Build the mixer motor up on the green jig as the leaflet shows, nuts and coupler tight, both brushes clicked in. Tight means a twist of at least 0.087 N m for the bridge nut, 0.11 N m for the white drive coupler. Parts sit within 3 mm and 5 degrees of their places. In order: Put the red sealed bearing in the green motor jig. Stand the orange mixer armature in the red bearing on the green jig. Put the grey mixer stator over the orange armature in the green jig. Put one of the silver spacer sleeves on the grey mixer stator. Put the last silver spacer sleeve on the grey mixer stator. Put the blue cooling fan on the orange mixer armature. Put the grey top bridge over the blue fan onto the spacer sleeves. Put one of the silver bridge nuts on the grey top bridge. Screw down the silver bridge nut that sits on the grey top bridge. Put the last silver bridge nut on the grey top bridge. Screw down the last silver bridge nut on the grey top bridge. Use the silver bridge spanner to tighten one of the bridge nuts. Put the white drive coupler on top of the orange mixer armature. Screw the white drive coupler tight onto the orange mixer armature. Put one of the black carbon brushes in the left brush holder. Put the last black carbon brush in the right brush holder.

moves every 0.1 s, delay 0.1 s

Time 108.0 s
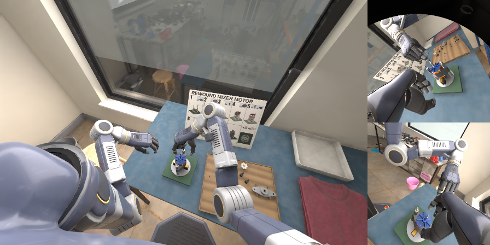C551 R501643321499596473400500504031t515515624i515579625m506543574r490540566l478540559e534617267 L460652329521598503403521488019t515470625i521436625m504435626r488435622l472433609e451634264

R551500483503510500500
R551505484503510500500
R550508484503509499500
R551510483503509499500
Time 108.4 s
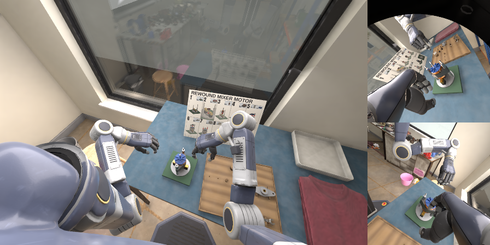C551 R523643315495598479402499519031t515515624i515579625m506543574r490540566l478540559e541625257 L459652329521598503403521488019t515470625i521436625m504435626r488435622l472433609e451634264

R551511483504510499500e521512477
R551511483504510498500e522510477
R551511482503509498500e516507480
R549511482503509498500e510505483
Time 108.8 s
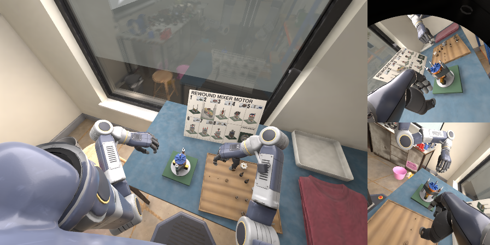C551 R545648308494599486406500534031t515515624i515579625m506543574r490540566l478540559e550630247 L459652330521598503403521488019t515470625i521436625m504435626r488435622l472433609e451634264

R548513483503510498500
R548515484503510498500
R547515484504509498500
R547515485503509498500
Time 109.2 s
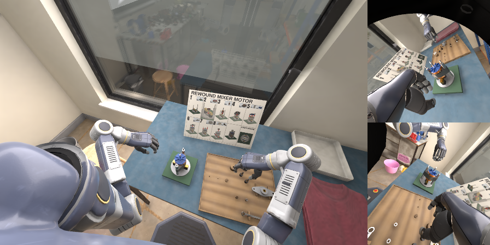C551 R567655300495600492412499548031t515515624i515579625m506543574r490540566l478540559e553632240 L459652330521598503403521488019t515470625i521436625m504435626r488435622l472433609e451634264

R545516486503509497500
R542516486503509497500
R537516486502508498500
R532515488502507498500
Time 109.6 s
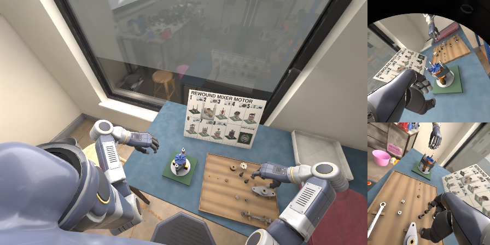C551 R586662294497600497420499560031t515515624i515579625m506543574r490540566l478540559e555632238 L459652330520598503403521488019t515470625i521436625m504435626r488435622l472433609e451634264

R524514490502506498500
R516516493501504498500
R508515496501502498500
R503511498
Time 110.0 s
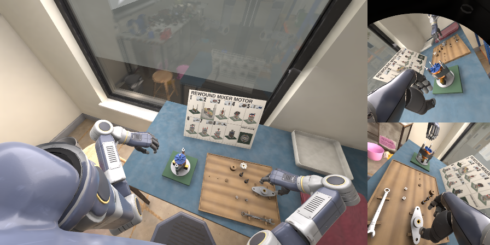C551 R596669291499600499424500566031t515515624i515579625m506543574r490540566l478540559e557632238 L459652330520598503403521488019t515470625i521436625m504435626r488435622l472433609e451634264

R501507499
R500503499500500500500
hold
hold
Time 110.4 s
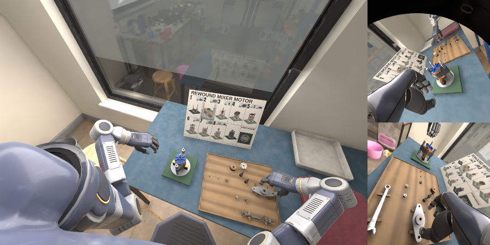C551 R597672290499600500425500566031t515515624i515579625m506543574r490540566l478540559e557632237 L459652330520598503403521488019t515470625i521436625m504435626r488435622l472433609e451634264

hold
hold
R498499500
hold
hold
R500500499
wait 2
Rt500498501i501503501m500500503
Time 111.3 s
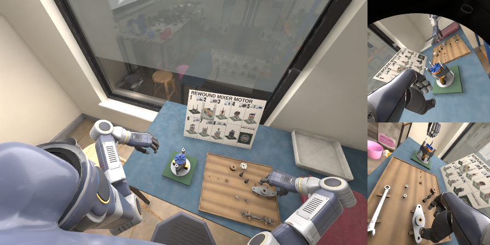C551 R596672291499600500425500566031t515515624i515579625m506543574r490540566l478540559e557632237 L459652330520598503403521488019t515470625i521436625m504435626r488435622l472433609e451634264

Rt500490501i503511501m499504520
Rt500481500i505521500m498525542
Rt500479499i507520499m499549545
Rt500482498i506512499m501558531
Ri504507498m502540511
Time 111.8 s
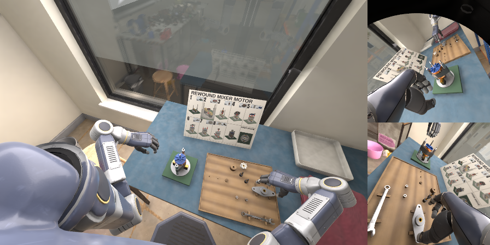C551 R596672291499600500425500566068t515498625i519599626m504564615r490540566l478540559e557632237 L459652330520598503403521488019t515470625i521436625m504435626r488435622l472433609e451634264

Rm502520501
hold
Rt500502501i501499500m500498499
R499503498t500511501i501490500m500489500
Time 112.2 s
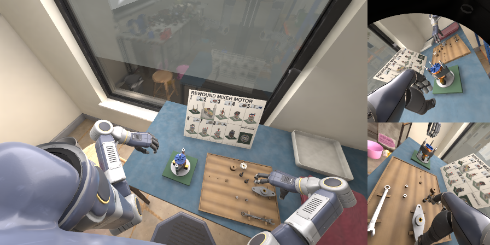C551 R596672291499600500425500566096t515488623i523602625m507605626r490540566l478540559e557632237 L459652330520598503403521488019t515470625i521436625m504435626r488435622l472433609e451634264

R499508498m500488500
R499510498t500513501i500494499m500488500
R500510498i500493499m500488500
R500511499i500490500m500488500
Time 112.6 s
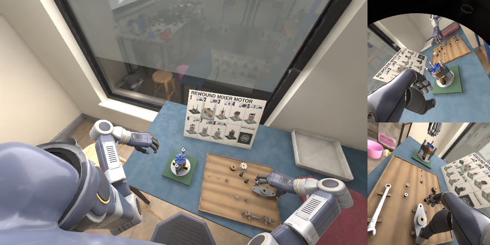C551 R596675290499600499425500566079t515499625i524592626m507593625r490540566l478540559e556633236 L459652330520598503403521488019t515470625i521436625m504435626r488435622l472433609e451634264

R500511500t500502498i500489500m500488500
R500509499t500507499i500489500m500493500
R500507499t500509500i500495500m500495500
R500504499t500511500i500495500m500496500
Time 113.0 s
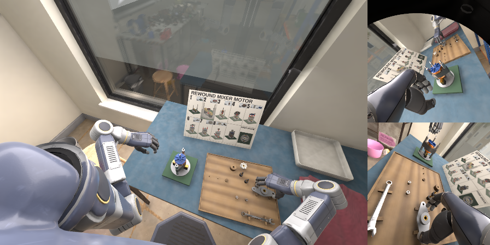C551 R596680290499600499425500566059t515506625i524580626m506579625r490540566l478540559e556633235 L459652330520598503403521488019t515470625i521436625m504435626r488435622l472433609e451634264

Rt500501500m500498500
Rt500504499i500495499m500495499r500501498l501500498
Rt500504500i500499500m500499500r500500501l501499500
Rt500505500r500500501
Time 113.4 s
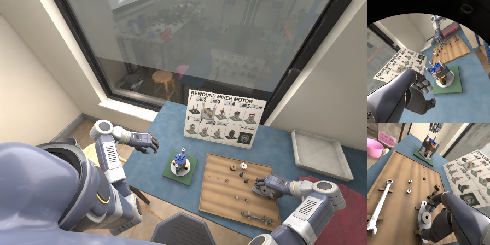C551 R596681290499600499425500566047t515513624i524575626m506575625r490540565l478540559e556633235 L459652330520598503403521488019t515470625i521436625m504435626r488435622l472433609e451634264

R499501500i499500500m499500500r500500501
R499502500501500499500i500501500m500501500
hold
R500499499500500500500
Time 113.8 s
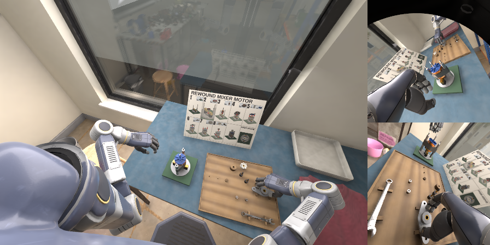C551 R596681290500600500425500566042t515518625i523574625m506574625r490540566l479539559e556633235 L459652330520598503403521488019t515470625i521436625m504435626r488435622l472433609e451634264

hold
hold
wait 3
Rt500503500i500497500m500498500
R500500500t500505500i500495500m500495500
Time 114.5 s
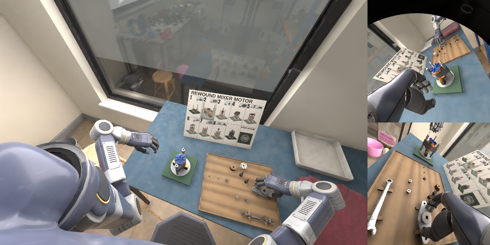C551 R596681290500600500425500566043t515518625i524576625m506575625r490540566l479539559e556633235 L459652330520598503403521488019t515470625i521436625m504435626r488435622l472433609e451634264

Rt500505500i500495500
Rt500505500i500495500m500495500
Rt500505500i500495500m500495500
Rt500505500i500494500m500495500
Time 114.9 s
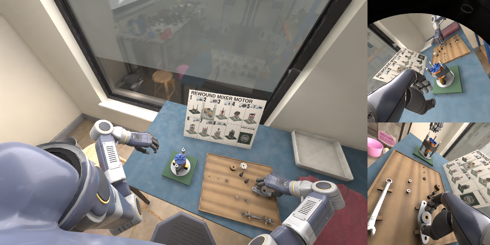C551 R596681291500600500425500566032t515523625i524569626m506569625r490540566l479539559e556633235 L459652330520598503403521488019t515470625i521436625m504435626r488435622l472433609e451634264

Rt500505500i500494500m500495500
R500497499t500500499i500499500m500498500
R500493499t500508498i499496499m500497499
R500490499t501517495i499493497m500494497r500500497l500500498
